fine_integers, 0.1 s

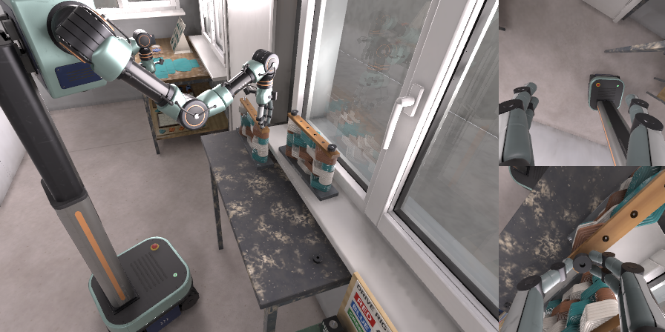R 580 -309 203, 1 0 -100, 89 45 0, 22, tips 0 -21 146, 12 18 147, -12 18 147. L 423 327 174, 0 0 -100, 0 -100 0, 126, tips 0 75 145, 12 -74 147, -12 -74 147. Base. Camera -111 -1030 782, 51 59 -62, 76 -65 0
58020,-30863,20333,16405,26712,-24,2195,0,-2076,14627,1151,1840,14722,-1152,1818,14700,42344,32660,17438,31411,0,4,12610,0,7514,14544,1152,-7407,14654,-1152,-7407,14654,0,0,0

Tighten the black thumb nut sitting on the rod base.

58100,-30828,20308,16407,26712,-27,695,0,-1576,14527,1152,1540,14622,-1152,1618,14600,42393,32674,17416,31402,-1,-4,12610,0,7515,14544,1152,-7410,14652,-1151,-7410,14652,-1,12,-1
